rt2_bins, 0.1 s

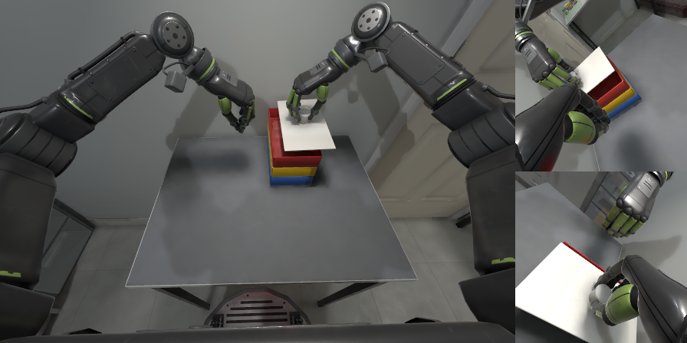R 551 -142 179, 0 -1 -100, 0 100 -1, 17, tips 15 31 124, 21 63 126, 4 63 126, -12 55 122, -28 57 109. L 505 34 182, 7 0 -100, 0 100 0, 0, tips 14 -45 123, 21 -51 126, 4 -50 125, -12 -51 122, -28 -53 109. Base. Camera 100 -2 493, 63 -2 -77, -3 -100 0

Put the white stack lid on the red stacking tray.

0 128 134 127 128 128 128 249 128 128 128 128 128 128 128 128 128 128 128 128 128 128 128 128 128 128 128 128 128 254 128 128 128 128 128 128 128 128 128 128 128 128 128 128 128 128 128 128
